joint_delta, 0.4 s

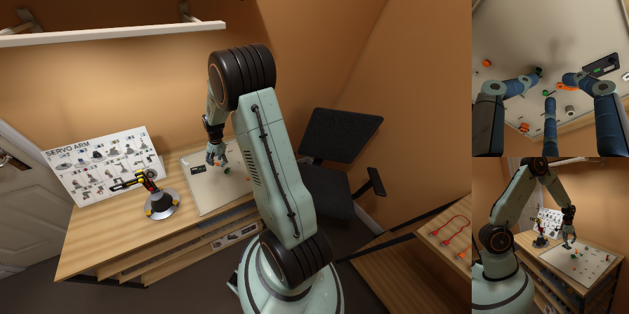R joints 22 30 107 4 37 -27, 442 -179 929, 1 0 -100, 100 4 1, 39, tips 0 -28 146, 24 14 146, -24 14 147. Torso joints 302. Base. Head -48 48. Camera 23 151 1553, 45 -50 -74, -74 -67 0

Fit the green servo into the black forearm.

R545550474503479421501t500500500i500500500m500500500
